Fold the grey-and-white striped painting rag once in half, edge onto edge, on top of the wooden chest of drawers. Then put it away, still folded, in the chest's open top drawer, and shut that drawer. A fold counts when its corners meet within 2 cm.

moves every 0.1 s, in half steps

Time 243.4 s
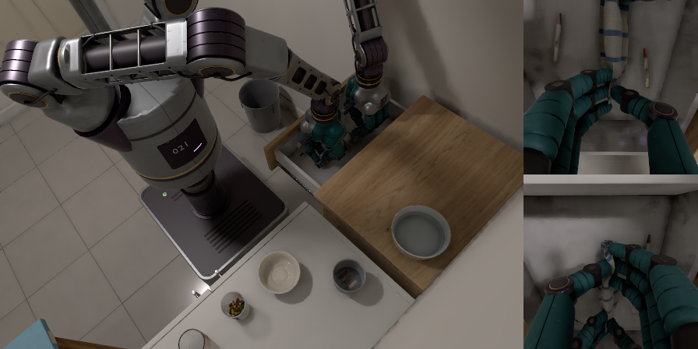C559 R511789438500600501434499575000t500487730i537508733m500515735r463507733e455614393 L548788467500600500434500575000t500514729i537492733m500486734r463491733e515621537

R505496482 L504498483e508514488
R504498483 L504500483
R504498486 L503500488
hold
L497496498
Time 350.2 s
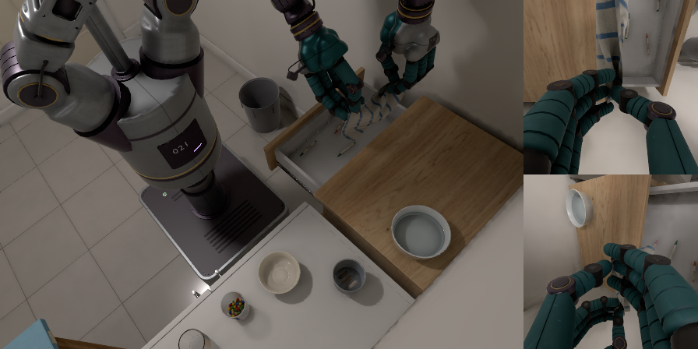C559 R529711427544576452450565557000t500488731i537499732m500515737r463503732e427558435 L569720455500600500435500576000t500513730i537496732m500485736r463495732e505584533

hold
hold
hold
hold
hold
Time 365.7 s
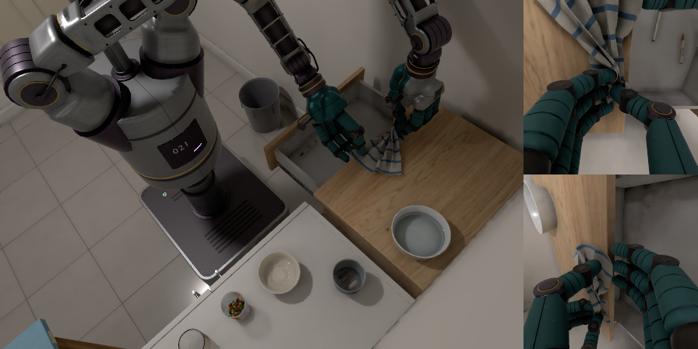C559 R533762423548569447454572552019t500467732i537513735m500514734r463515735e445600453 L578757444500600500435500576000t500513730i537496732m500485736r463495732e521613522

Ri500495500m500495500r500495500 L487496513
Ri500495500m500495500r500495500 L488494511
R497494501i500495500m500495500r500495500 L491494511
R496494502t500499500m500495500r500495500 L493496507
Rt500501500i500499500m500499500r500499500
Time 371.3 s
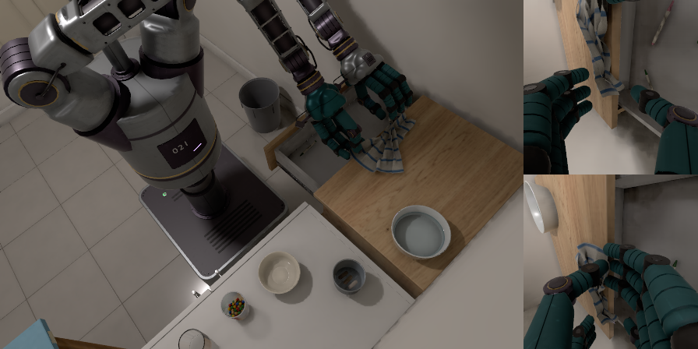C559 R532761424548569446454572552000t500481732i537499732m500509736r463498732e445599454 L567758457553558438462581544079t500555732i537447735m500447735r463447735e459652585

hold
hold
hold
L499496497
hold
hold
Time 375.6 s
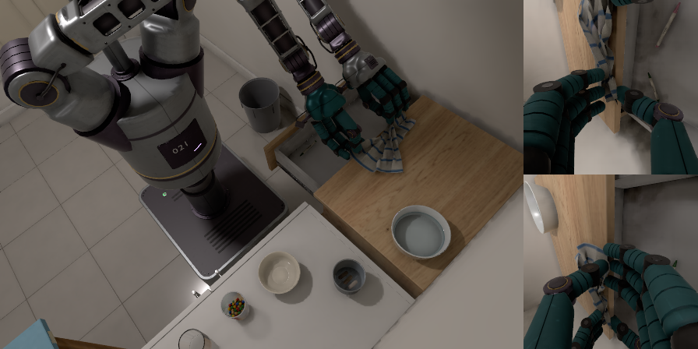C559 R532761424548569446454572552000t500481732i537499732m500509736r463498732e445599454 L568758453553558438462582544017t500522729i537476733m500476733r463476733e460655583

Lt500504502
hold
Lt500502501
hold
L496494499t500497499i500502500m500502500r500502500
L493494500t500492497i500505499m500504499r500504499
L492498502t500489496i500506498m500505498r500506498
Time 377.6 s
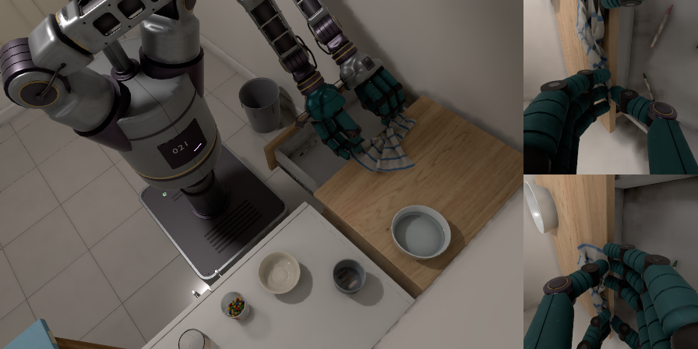C559 R532761424548569446454572552000t500481732i537499732m500509736r463498732e445599454 L566760455553558438462582544000t500512728i537487732m500483733r463487732e458656584

Li500502500m500506499
Lt500495499r500502500
Lt500495498i500502500
L498494499t500494498m500507498r500502500
Li500502500
Lt500494498
L497496501i500502500m500508498r500501500
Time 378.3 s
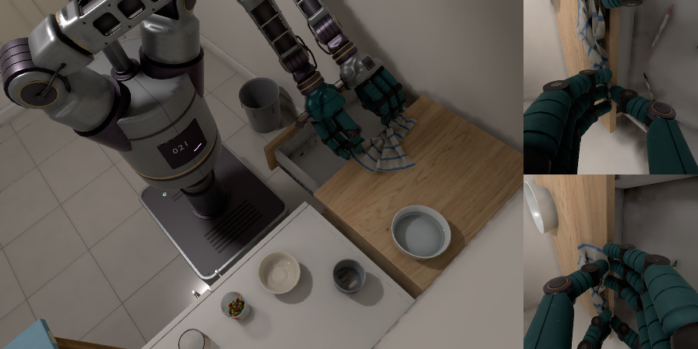C559 R532761424548569446454572552000t500481732i537499732m500509736r463498732e445599454 L566760455553558438462582544000t500511729i537491732m500483735r463490732e458656584

Lt500494498
Lt500493497m500509497
Lr500502500
Li500501500
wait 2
L495484504t500492497m500510497
L493474510
L494468513
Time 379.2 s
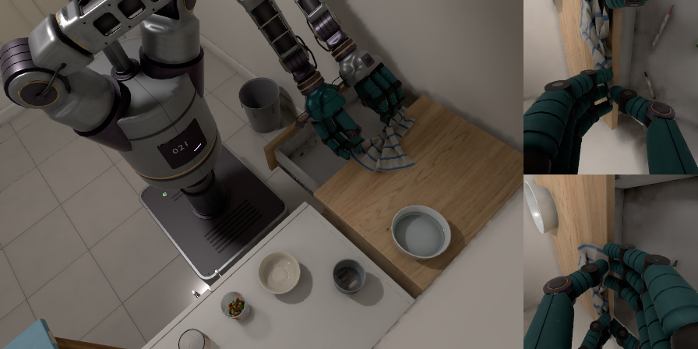C559 R532761424548569446454572552000t500481732i537499732m500509736r463498732e445599454 L566757456554558439462581544000t500511730i537492732m500483735r463492732e458654585

L495468511i500501500
L496468509r500501500
L499470509
L500480507
L499490502t500492497i500501500
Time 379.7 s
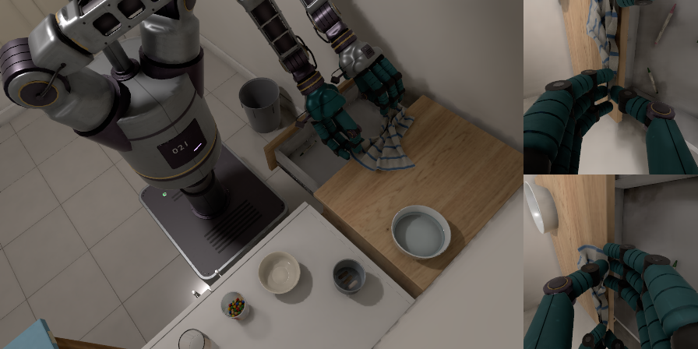C559 R532761424548569446454572552000t500481732i537499732m500509736r463498732e445599454 L566751458553558439462581544000t500511730i537493732m500483735r463493732e457645586

hold
hold
Lt500492496m500511496
hold
hold
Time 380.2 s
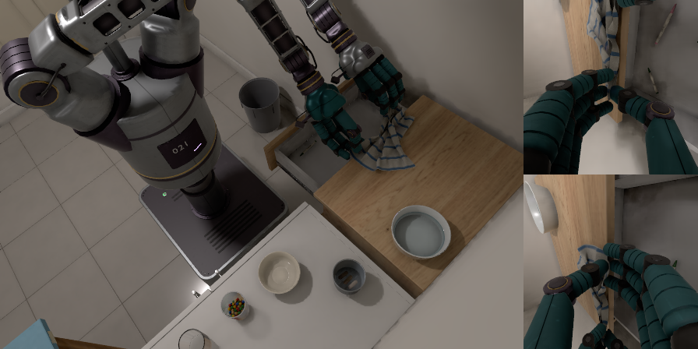C559 R532761424548569446454572552000t500481732i537499732m500509736r463498732e445599454 L566751458553558438462582544000t500510730i537494732m500483735r463493732e457645586

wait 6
Lm500512496
hold
hold
hold
hold
hold
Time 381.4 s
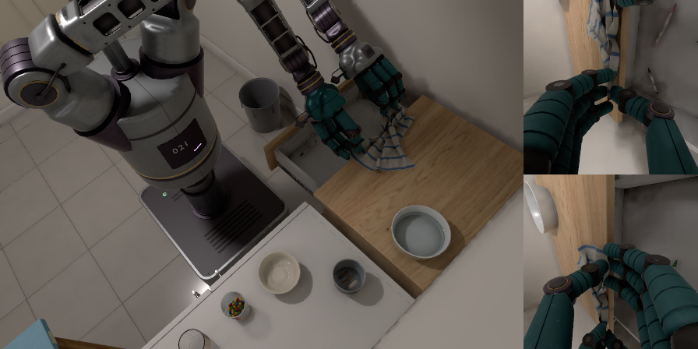C559 R532761424548569446454572552000t500481732i537499732m500509736r463498732e445599454 L566751458553558438462582544000t500510730i537494732m500483736r463493732e457645586

hold
Lt500492497r500501500
hold
hold
R496484499 L499488502502500501500i500501500
R493470500 L499480502
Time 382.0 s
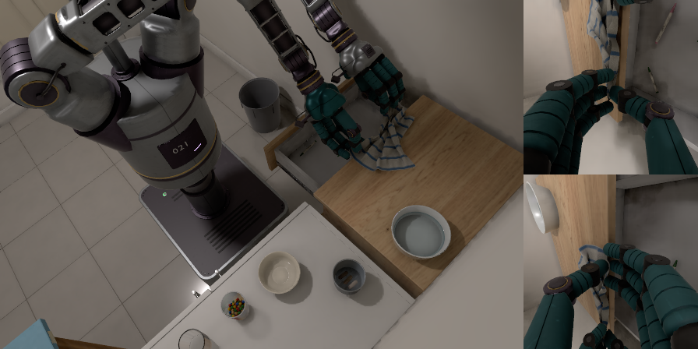C559 R532759424548569446454572552000t500481732i537499732m500509736r463498732e444598454 L566750459553558439462581544000t500510730i537494732m500483736r463494732e458644586

R491458503 L499470502503500502500
R491452503 L498466503505500503500
R490446501 L501460503505500503500
R491438499 L503456502505502503500t500491497
R490434501 L503450502506502506500e532412480
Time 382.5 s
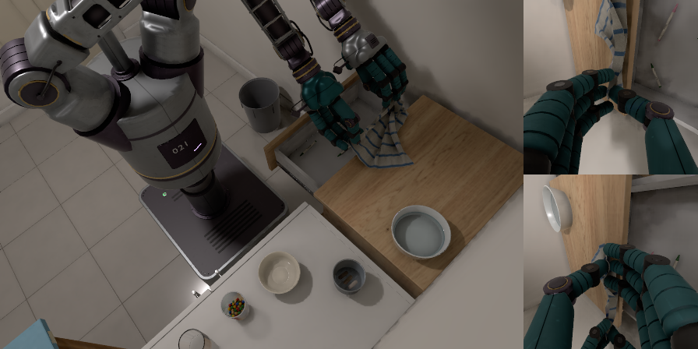C559 R530747425549569447454572552000t500481732i537499732m500509736r463498732e440586452 L567742459552562441460578547000t500510730i537495732m500483736r463494732e462629585

R491432499 L504444501506500506500m500513496r500501500e530408477
R492432497 L504442501507500504500t500491496i500501500
R492432497 L504442501507500504500
R491432499 L504442501506500506500i500502499m500514495
R491432499 L503440502506502506500r500501499
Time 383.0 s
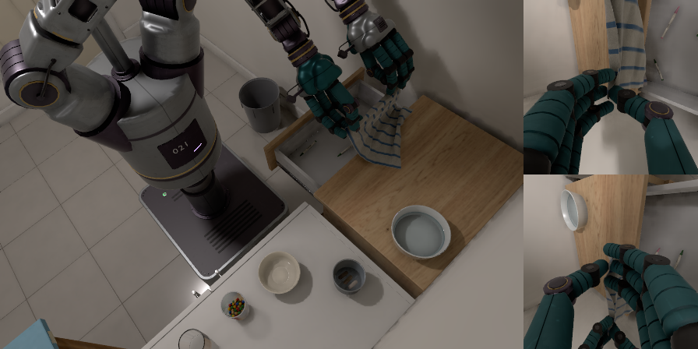C559 R528730424549570447454572552000t500481732i537499732m500509736r463498732e434572448 L568728460548568445455573551000t500509730i537496732m500482736r463495732e468602577

R490432501502502501500 L498436506505502503500r500501500
R488432504502502504500 L493434510505500503500
R487434508502502504500 L490436512505500503500
R488440511502500504500 L490440512
R484452513 L486450517503502502500
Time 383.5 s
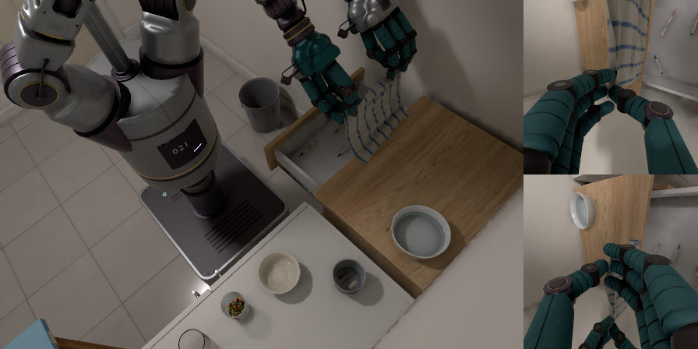C559 R526713426547572449452569554000t500481732i537499732m500509736r463498732e426558440 L567711463546572448453570554000t500509730i537496732m500482737r463496732e467572563

R478462519502502501500 L483462522
R476478522 L482478524502500501500
R480490520 L482492524
R487498513 L487498516
hold
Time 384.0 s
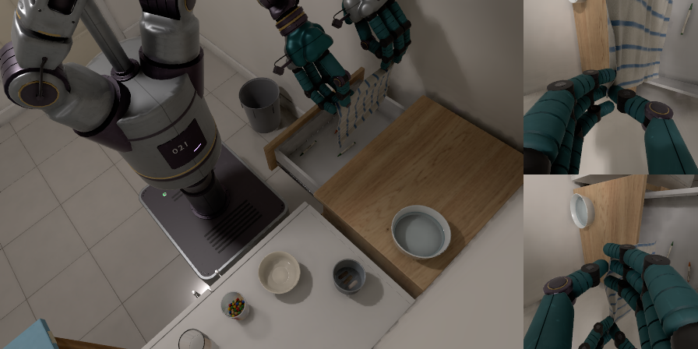C559 R521708431546573450452568555000t500481732i537499732m500509736r463498732e423554441 L563707468545573449452568555000t500509730i537496732m500482737r463496732e462561557

hold
hold
hold
hold
L498496503
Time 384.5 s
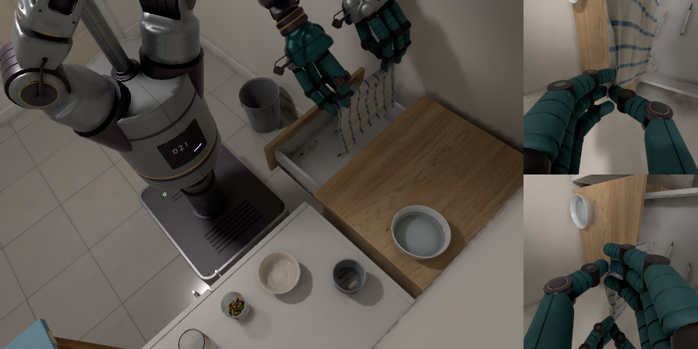C559 R521708431546573450452568555000t500481732i537499732m500509736r463498732e423554441 L563707468545573448452568555000t500509730i537496732m500482737r463496732e462562557

hold
hold
hold
hold
hold
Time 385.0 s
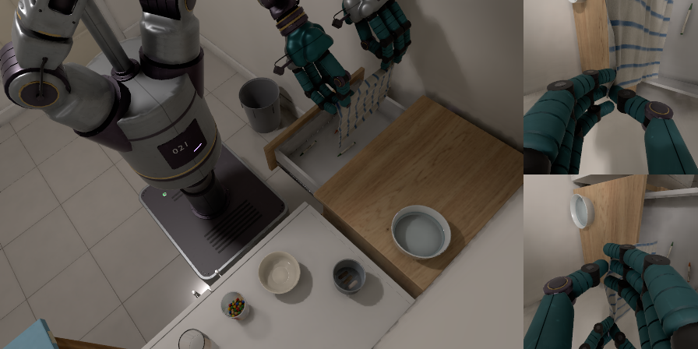C559 R521708431546573450452568555000t500481732i537499732m500509736r463498732e423554441 L563707468545573448452568555000t500509730i537496732m500482737r463496732e462561557

hold
hold
hold
hold
hold
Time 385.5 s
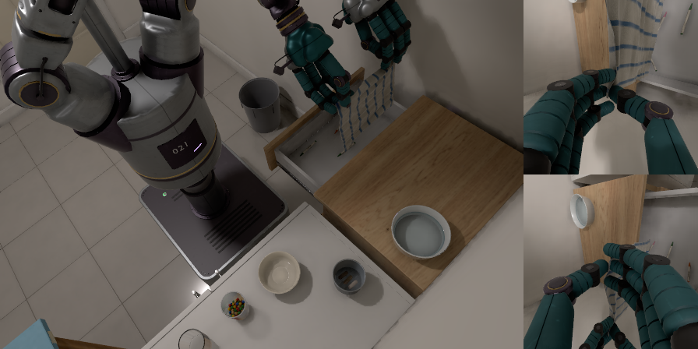C559 R521708431546573450452568555000t500481732i537499732m500509736r463498732e423554441 L563707468545573448452568555000t500509730i537496732m500482737r463496732e462561557

hold
hold
hold
hold
hold
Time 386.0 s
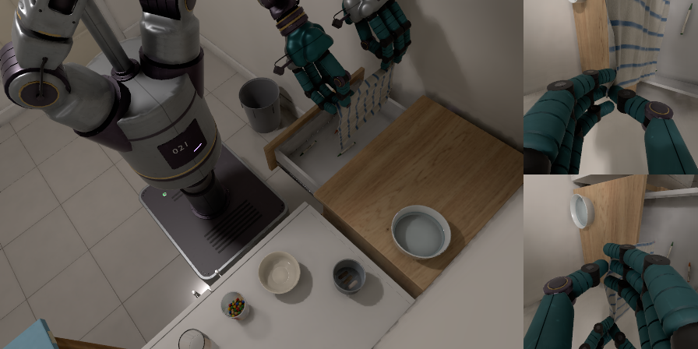C559 R521708431546573450452568555000t500481732i537499732m500509736r463498732e423554441 L563707468545573448452568555000t500509730i537496732m500482737r463496732e462561557

hold
R495498497 L498498499
R496506488 L497506491
R497516476 L497516479
R500524467 L501524469
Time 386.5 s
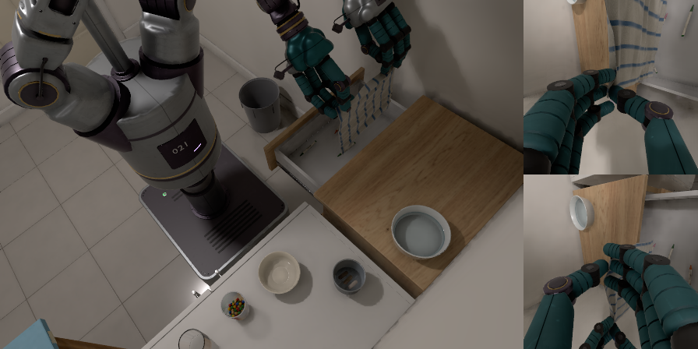C559 R521711428546573449452568555000t500481732i537499732m500509736r463498732e424555441 L563710464545573448452568555000t500509730i537496732m500482737r463496732e464565559

R509524461498500499500 L508526462498500499500
R524520453497500498500 L521522457497500498500e538576530
R533516450497500498500 L534514453498500496500e542576523
R538514449498500496500 L539512451498500496500e547564509
R541512448498500496500 L540510450498500496500
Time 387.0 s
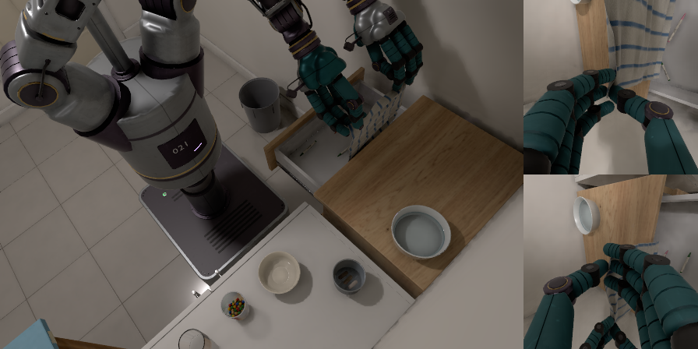C559 R529716417547571448453570553000t500481732i537499732m500509736r463498732e430561438 L570716453545571447454570554000t500509730i537496732m500482737r463496732e474583565

R541512448498500496500 L539510451498500496500
R542514451 L538514453498498496500
R539522451 L538518453
R538526453 L537524455e549562487
R538530453499500497500 L536528456e549564484
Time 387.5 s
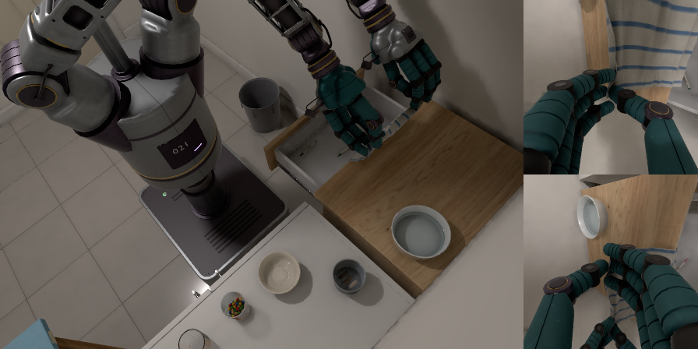C559 R542724402547570447454571553000t500481732i537499732m500509736r463498732e437569432 L583723439546570446454572553000t500509730i537496732m500482737r463496732e488597561

R536532456 L535530458e547566483
R535534458499498497500 L534532460e545562479
R535536458 L531536460e543564478
R530544462 L528542465e538572482
R527548470 L524546470e533574483
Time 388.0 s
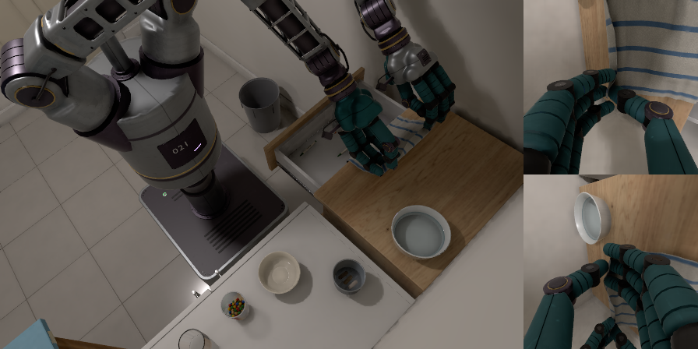C559 R551735391547570446454572553000t500481732i537499732m500509736r463498732e445581427 L592735428546570446454571553000t500509730i537496732m500482737r463496732e500612555

R522552474 L521552475e527572484
R521552475 L518550476e525572483
R516548479 L515546481e520568484
R513542484 L510540488e514560490
R504538491 L504536493e509548494
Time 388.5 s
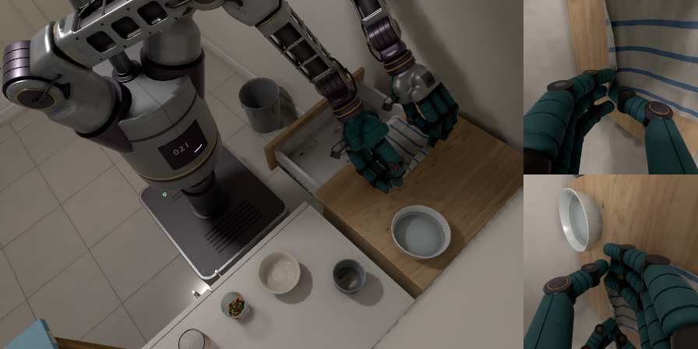C559 R556750386547570446454571553000t500481732i537499732m500509736r463498732e451596425 L596749422546570446454571553000t500509730i537496732m500482737r463496732e506628550

R508520496 L504518493e507540497
R497520501 L497516498
hold
L496496502
R496496499
